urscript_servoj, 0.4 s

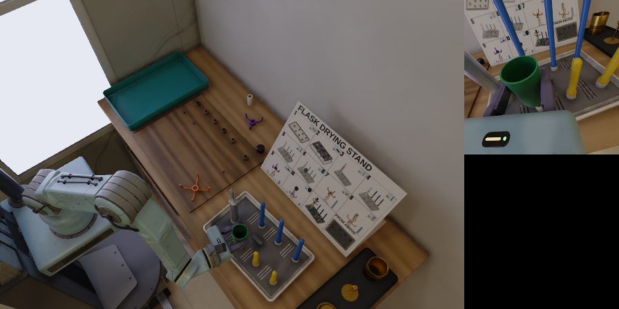R joints 58 52 -8 114 96 98 -16, 445 -450 107, 98 -18 -8, -18 -98 2, 46. Torso joints 512. Base. Camera 246 -743 1145, 29 45 -84, 80 -60 -5
servoj([1.0195, 0.9054, -0.1439, 1.9890, 1.6728, 1.7145, -0.2729])
rq_move(90)
set_torso([0.512])
set_base([0.000, 0.000, 0.0000])

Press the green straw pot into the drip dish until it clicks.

servoj([1.0425, 0.9410, -0.1376, 1.9833, 1.6481, 1.7420, -0.3108])
rq_move(123)
